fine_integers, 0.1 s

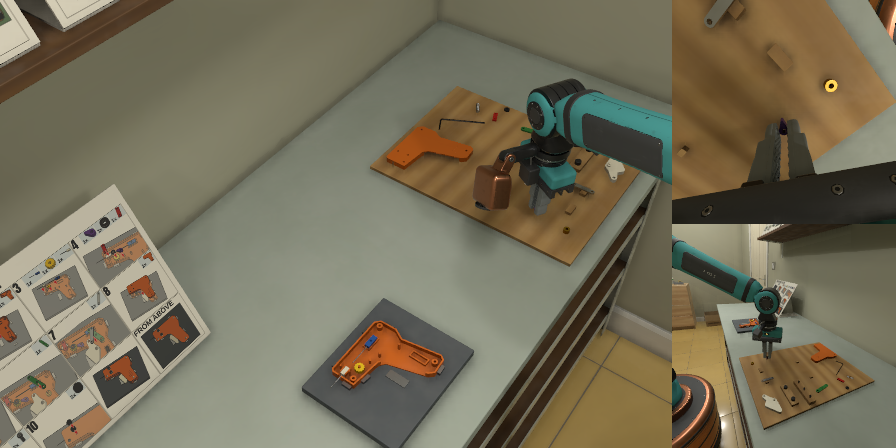R 610 -96 40, 0 0 -100, -98 18 0, 9. Camera -65 717 1060, 60 -34 -73, -53 -85 -4
61033,-9552,3951,20084,-24121,2,923

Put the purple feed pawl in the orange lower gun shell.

60987,-9514,4838,20085,-24127,14,817
